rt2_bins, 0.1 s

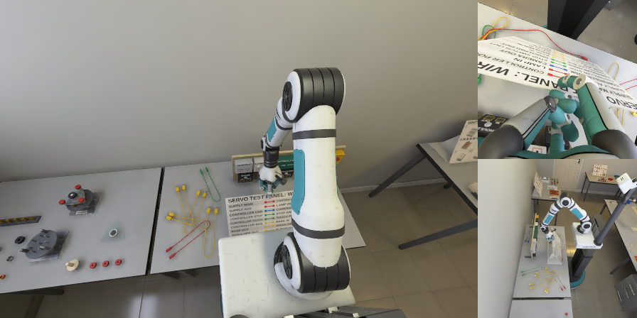R 392 -28 1063, -47 1 -88, 54 80 -27, 19, tips 0 31 89, 16 -7 147, -1 -8 126, -9 10 144, 16 5 106. Base. Camera 16 176 1876, 59 -9 -80, -14 -99 0

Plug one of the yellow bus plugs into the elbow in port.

0 128 128 128 128 128 128 206 128 128 128 127 129 128 128 128 128 128 129 129 128 128 128 128 128 128
